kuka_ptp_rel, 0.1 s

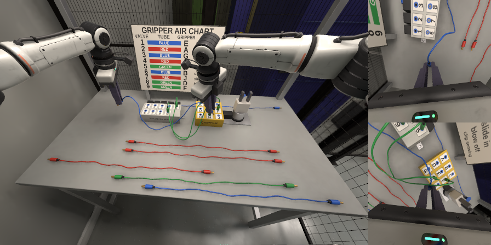R joints 101 18 -102 79 86 -88 18, 569 -128 992, 20 -21 -96, 65 -70 30, 13. L joints 97 26 -98 51 90 -88 -55, 640 277 992, 9 12 -99, -98 -15 -11, 13. Torso joints 389. Camera 150 -3 1358, 68 -2 -73, -3 -100 0

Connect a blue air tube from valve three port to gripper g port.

R: PTP_REL {A1 -0.14, A2 1.45, A3 0.50, A4 2.04, A5 -1.51, A6 2.06, A7 3.92}
R: GRIP(0.0)
L: PTP_REL {A1 -0.71, A2 -0.83, A3 1.92, A4 -1.73, A5 1.41, A6 0.75, A7 0.04}
L: GRIP(0.5)
